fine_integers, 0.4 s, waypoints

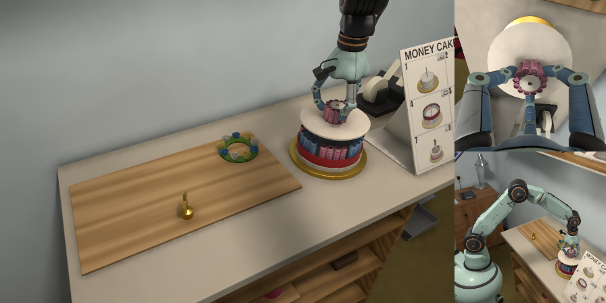R 397 -374 145, 1 -1 -100, 81 -59 1, 49, tips 0 -33 146, 28 16 146, -28 16 146. Base. Camera 70 250 552, 59 -50 -63, -66 -75 -3
39702,-37400,14461,27886,14232,115,4853,0,-3262,14592,2817,1567,14600,-2774,1582,14569,0,0,0

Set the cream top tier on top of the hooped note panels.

39666,-37352,11548,27936,14159,243,3386,0,-2490,14350,1900,1033,14314,-1974,983,14269,-2,-1,0
